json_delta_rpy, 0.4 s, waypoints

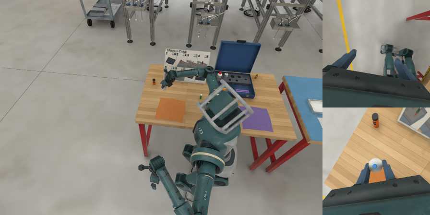R 492 -412 152, 35 -24 -90, -57 -82 0, 35. L 289 352 216, 0 0 -100, 0 -100 0, 110. Base. Camera 166 657 1272, 20 -59 -79, -95 -32 0

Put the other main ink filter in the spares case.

{"right": {"position": {"x": -132.9, "y": -76.4, "z": 3.6}, "rotation": {"roll": 0.2, "pitch": 0.2, "yaw": -14.9}, "grip": 0.26}, "left": {"position": {"x": -0.2, "y": -0.2, "z": 0.2}}, "base": {"forward": 0.0, "left": 0.1, "turn_left": 0.0}}
